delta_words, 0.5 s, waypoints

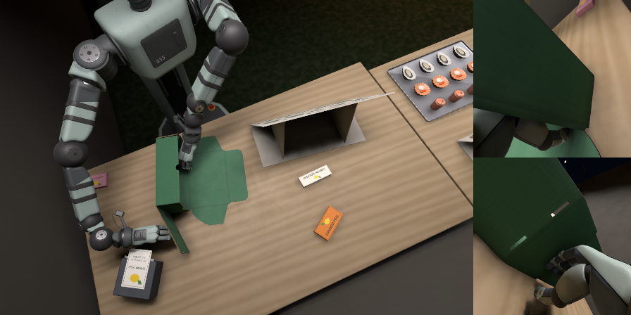R -302 913 79, 48 88 5, 87 -48 9, 33, tips 12 17 104, 17 62 105, 3 63 105, -10 63 102. L -248 937 357, 0 100 -1, 40 1 91, 30, tips 12 -18 104, 17 -60 105, 4 -61 105, -10 -62 102. Base. Camera 1732, -6 93 36, 100 6 0

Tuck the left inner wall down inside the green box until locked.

R right 25 down 1 away 11 ccw 7 tipright 1 open 1t500500501i500503500m500500500r500500500 L down 10 away 2 tipaway 1 open 2t499499501i502494501r500500500
